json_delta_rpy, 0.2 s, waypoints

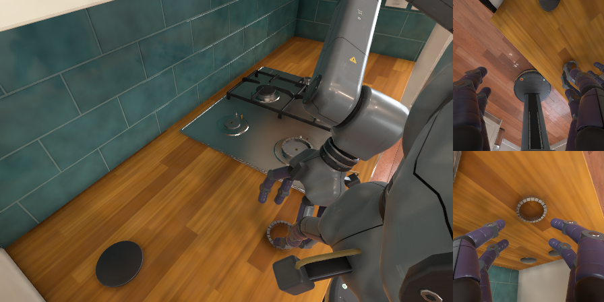R 584 -134 983, 42 1 -91, -3 100 -1, 84, tips 22 -52 176, 22 51 176, -22 51 176, -22 -51 176. L 602 74 1141, 0 0 -100, 0 -100 0, 151, tips 22 88 176, 22 -88 176, -22 -88 176, -22 88 176. Camera 735 133 1460, -11 -71 -69, -99 17 -2

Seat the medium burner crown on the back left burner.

{"right": {"position": {"x": 0.8, "y": 5.7, "z": -7.1}, "rotation": {"roll": 0.6, "pitch": -0.3, "yaw": 0.3}, "grip": 0.56, "thumb": {"thumb_x": 0.0, "thumb_y": 0.1, "thumb_z": 0.0}, "index": {"index_x": 0.0, "index_y": 0.3, "index_z": 0.0}, "middle": {"middle_x": 0.0, "middle_y": 0.4, "middle_z": 0.0}, "ring": {"ring_x": 0.0, "ring_y": -0.1, "ring_z": 0.0}}, "left": {"position": {"x": -0.5, "y": -1.0, "z": 0.2}}}
